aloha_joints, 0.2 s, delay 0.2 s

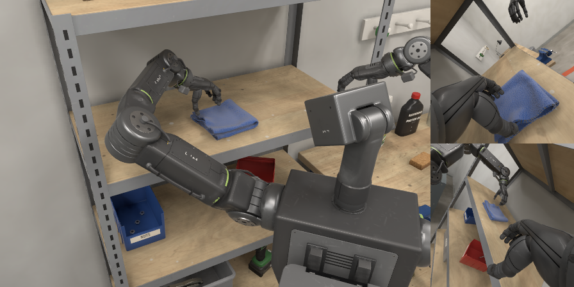R joints 112 28 -72 86 127 -72 -20, 450 25 1503, 1 21 -98, 4 98 21, 53, tips 12 6 104, 17 72 105, 3 72 105, -10 72 102, -23 74 92. L joints 31 132 -27 102 -17 61 126, 373 428 1446, 14 -11 -98, -79 59 -18, 61, tips 12 -3 104, 17 -76 105, 4 -76 105, -10 -78 103, -22 -73 92. Torso joints 930. Camera -602 44 2010, 78 29 -55, 34 -94 -1
[0.538, 2.302, -0.466, 1.774, -0.297, 1.062, 2.203, 0.75, 0.012, -0.003, 0.104, 0.017, -0.076, 0.105, 0.004, -0.076, 0.105, -0.010, -0.078, 0.103, -0.022, -0.073, 0.092, 1.960, 0.482, -1.251, 1.498, 2.209, -1.258, -0.342, 0.66, 0.012, 0.006, 0.104, 0.017, 0.072, 0.105, 0.003, 0.072, 0.105, -0.010, 0.072, 0.102, -0.023, 0.074, 0.092, 0.930]

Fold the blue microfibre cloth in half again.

[0.609, 2.257, -0.605, 1.879, -0.322, 0.932, 2.148, 0.52, 0.014, -0.018, 0.104, 0.017, -0.067, 0.105, 0.004, -0.070, 0.105, -0.010, -0.071, 0.103, -0.023, -0.072, 0.092, 1.960, 0.483, -1.251, 1.498, 2.210, -1.258, -0.342, 0.66, 0.012, 0.006, 0.104, 0.017, 0.072, 0.105, 0.003, 0.072, 0.105, -0.010, 0.072, 0.102, -0.023, 0.074, 0.092, 0.930]
